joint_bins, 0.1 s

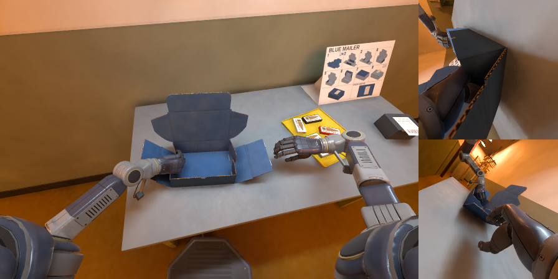R joints 61 53 -67 43 117 -102 -114, 457 -302 72, 9 57 -81, -3 82 57, 56, tips 15 11 124, 21 82 125, 4 82 125, -12 82 122, -28 85 109. L joints 84 44 -115 102 60 -31 -98, 471 143 31, 79 1 -61, 11 98 16, 0, tips 15 -43 122, 23 -57 126, 3 -51 125, -12 -46 122, -27 -48 109. Torso joints 602. Base. Head 0 53. Camera 104 -1 656, 61 0 -80, 0 -100 0

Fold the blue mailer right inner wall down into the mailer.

128 128 128 128 128 128 128 149 128 128 128 128 128 128 128 128 128 128 128 128 128 128 128 128 128 128 128 128 128 128 0 128 128 128 128 128 128 128 128 128 128 128 128 128 128 128 128 128 128 128 128 128
